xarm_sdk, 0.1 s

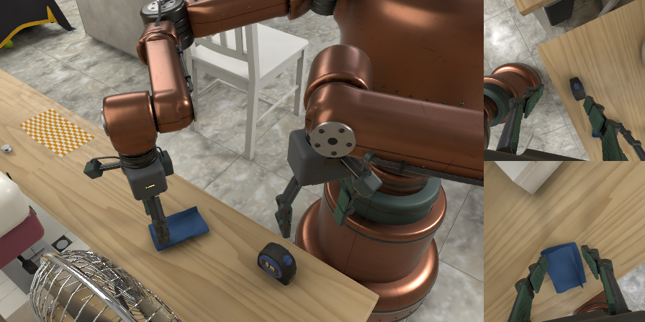R 677 -276 793, 0 1 -100, -46 -89 -1, 72. L 574 12 916, 1 0 -100, 78 -62 1, 85. Camera 971 173 1466, -56 -43 -71, -61 80 -1
right.set_servo_cartesian([676.6, -276.3, 792.6, -179.5, 0.4, -27.5])
right.set_gripper_position(442)
left.set_servo_cartesian([574.1, 12.2, 916.0, 179.7, -0.2, 51.5])
left.set_gripper_position(523)

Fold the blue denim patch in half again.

right.set_servo_cartesian([676.9, -277.9, 782.1, -179.5, 0.0, -27.5])
left.set_servo_cartesian([574.0, 12.1, 916.0, 179.7, -0.2, 51.5])
